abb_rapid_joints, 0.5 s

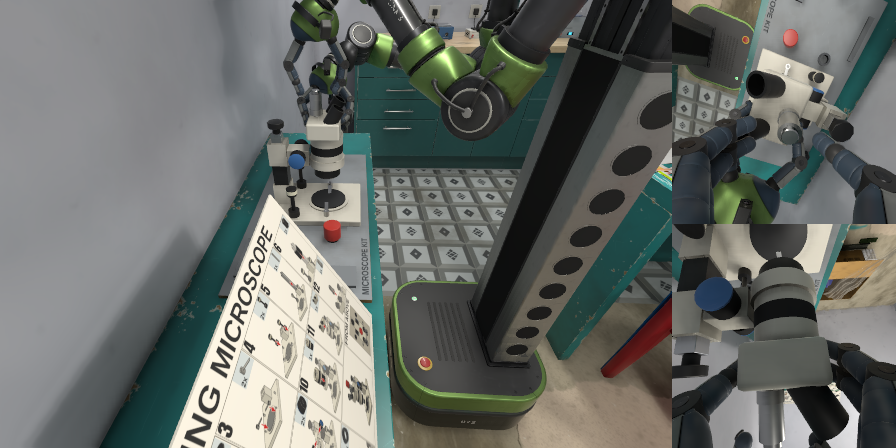R joints -2 -10 116 46 -58 -164, 468 -26 1013, 1 82 -57, -100 0 -2, 65, tips 0 -41 145, 12 42 147, -12 41 146. L joints -36 15 119 -31 -104 -144, 479 -6 1092, 1 -2 -100, 96 27 0, 56, tips 0 37 145, 12 -36 147, -12 -36 147. Torso joints 714. Base. Camera 394 696 1279, 6 -78 -62, -100 -6 -2
T_ROB_R: MoveAbsJ [-2.1,-9.6,115.8,45.7,-58.3,-164.2], vmax, fine, tool0;
T_ROB_R: g_MoveTo 65.3;
T_ROB_R: Set_thumb [0.0,-40.9,144.7];
T_ROB_R: Set_index [11.5,41.6,146.5];
T_ROB_R: Set_middle [-11.5,41.4,146.4];
T_ROB_L: MoveAbsJ [-36.3,15.2,119.1,-30.8,-103.7,-143.6], vmax, fine, tool0;
T_ROB_L: g_MoveTo 56.1;
T_ROB_L: Set_thumb [0.0,37.5,145.4];
T_ROB_L: Set_index [11.5,-35.6,146.7];
T_ROB_L: Set_middle [-11.5,-35.9,146.7];
Set_torso [714.0];
Set_base [0.0,0.0,0.0];

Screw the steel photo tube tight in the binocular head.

T_ROB_R: MoveAbsJ [-2.2,-9.6,115.3,45.5,-58.1,-164.4], vmax, fine, tool0;
T_ROB_R: g_MoveTo 50.4;
T_ROB_R: Set_thumb [0.0,-7.1,135.1];
T_ROB_R: Set_index [11.5,14.1,140.8];
T_ROB_R: Set_middle [-11.5,12.9,140.6];
T_ROB_L: MoveAbsJ [-40.4,12.3,121.9,-33.4,-105.9,-141.7], vmax, fine, tool0;
T_ROB_L: g_MoveTo 109.8;
T_ROB_L: Set_thumb [0.0,64.5,145.4];
T_ROB_L: Set_index [11.5,-62.6,146.8];
T_ROB_L: Set_middle [-11.5,-62.9,146.7];
Set_base [0.1,-0.2,0.0];
